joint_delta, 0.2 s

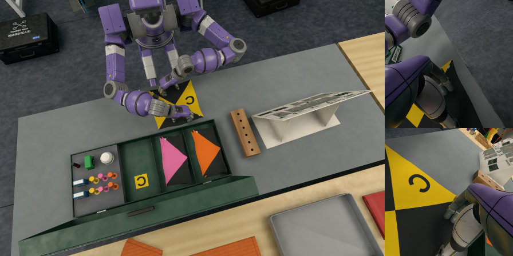R joints 103 19 -54 79 86 -82 -40, 569 20 15, 0 2 -100, -1 100 2, 57, tips 10 -4 124, 21 67 125, 4 68 125, -13 68 122. L joints 109 40 -75 128 85 -63 -5, 380 -16 15, 0 -2 -100, 0 100 -2, 60, tips 9 8 124, 21 -66 125, 4 -68 125, -13 -67 121. Torso joints 257. Base. Camera 1043 -44 1022, -37 9 -93, 28 96 -2

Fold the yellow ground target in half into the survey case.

R498499499497500501498487t503514502i500500500m500500500r500500500 L498499496498497498499499t500500500i500499500m500500500r500500500 B500500500
